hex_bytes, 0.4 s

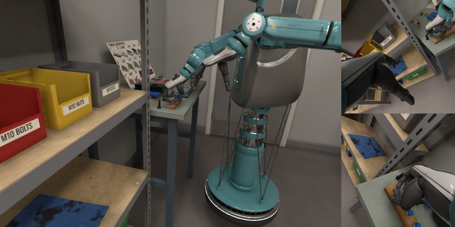R 18 335 966, 0 100 0, -99 0 -12, 0, tips 18 36 107, 19 54 108, 6 44 68. L 144 187 713, 0 100 0, 100 0 -8, 96, tips 15 12 123, 21 -106 124, 4 -106 125. Base. Camera 1210, 1 37 93, 100 -3 0

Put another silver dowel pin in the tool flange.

8008077CD800800800FFE800800800800800800800800800800800800800800800000800800800800800800800800800800800800
